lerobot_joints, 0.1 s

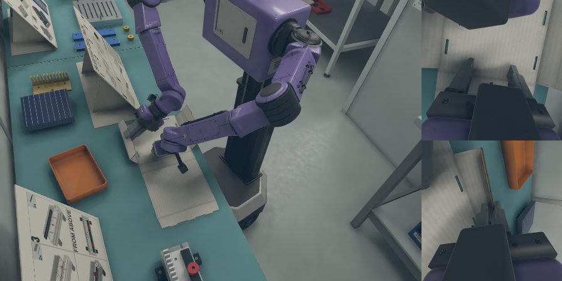R joints 102 -6 42 94 -107 -80 70, 541 -14 905, 74 -19 -65, 62 -17 76, 12. L joints 98 34 46 94 -34 -41 -68, 464 91 870, -12 -49 -86, -97 25 0, 66. Torso joints 836. Base. Camera 877 742 1820, -46 -47 -75, -78 61 10
{"right_j1.pos": 102.1, "right_j2.pos": -6.0, "right_j3.pos": 41.5, "right_j4.pos": 94.2, "right_j5.pos": -107.2, "right_j6.pos": -79.9, "right_j7.pos": 69.7, "right_grip.pos": 13, "left_j1.pos": 97.5, "left_j2.pos": 33.6, "left_j3.pos": 45.7, "left_j4.pos": 93.9, "left_j5.pos": -34.0, "left_j6.pos": -41.4, "left_j7.pos": -68.3, "left_grip.pos": 70, "t1.pos": 835.5, "forward.pos": 0.0, "left.pos": 0.0, "turn_left.pos": 0.0}

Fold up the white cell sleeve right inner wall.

{"right_j1.pos": 101.2, "right_j2.pos": -6.0, "right_j3.pos": 41.0, "right_j4.pos": 92.7, "right_j5.pos": -107.9, "right_j6.pos": -78.7, "right_j7.pos": 68.8, "right_grip.pos": 13, "left_j1.pos": 96.5, "left_j2.pos": 33.2, "left_j3.pos": 45.6, "left_j4.pos": 93.1, "left_j5.pos": -34.3, "left_j6.pos": -40.6, "left_j7.pos": -68.7, "left_grip.pos": 70, "t1.pos": 834.8, "forward.pos": 0.0, "left.pos": 0.0, "turn_left.pos": 0.0}
